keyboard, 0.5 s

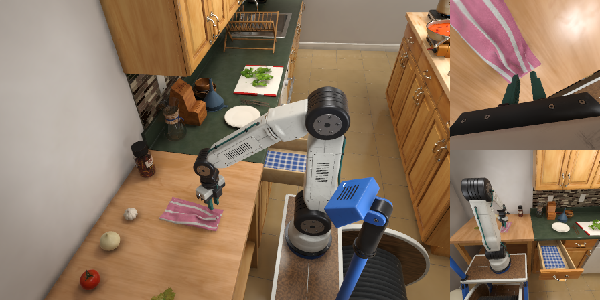R -120 928 733, 0 100 -1, 65 1 76, 22. Camera 1924, -5 66 75, 100 8 0

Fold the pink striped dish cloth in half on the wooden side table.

> d6 f3 w1 e3
